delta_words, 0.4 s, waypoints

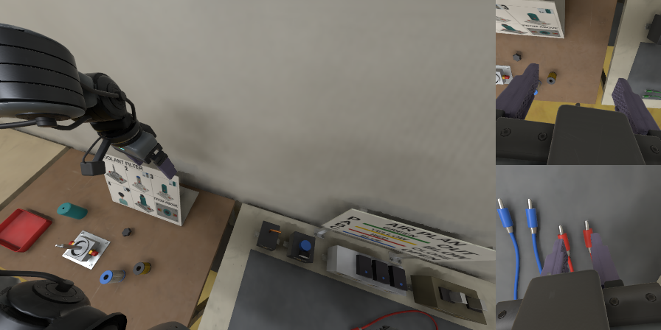R 411 799 -220, -32 94 -7, -21 0 98, 31. L -248 378 230, 0 100 0, 91 0 -41, 94. Base. Head 24 58. Camera 868, 0 85 52, 100 0 0

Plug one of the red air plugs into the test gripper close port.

R near 1 L near 1 tipaway 0 B502500505
